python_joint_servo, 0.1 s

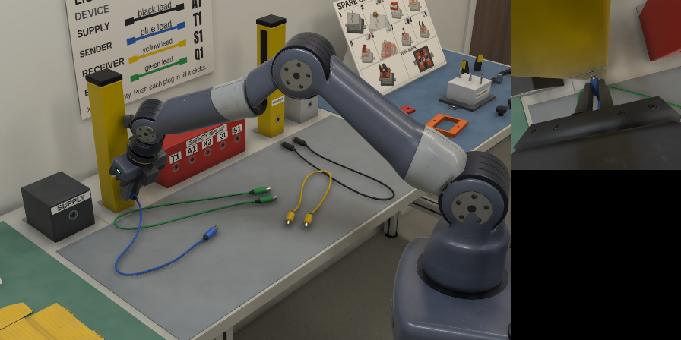R joints 4 63 49 -15 45 33, 757 -92 852, 39 -22 -90, -48 -88 0, 14. Torso joints 455. Base. Camera 147 1142 1660, 23 -84 -49, -97 -25 -1
arm.servo_j([0.073, 1.093, 0.852, -0.264, 0.790, 0.578])
arm.gripper.move(0.014)
torso.move(0.455)
base.move(0.000, 0.000, 0.000)

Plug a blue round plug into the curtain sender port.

arm.servo_j([0.079, 1.103, 0.832, -0.254, 0.798, 0.556])
arm.gripper.move(0.000)
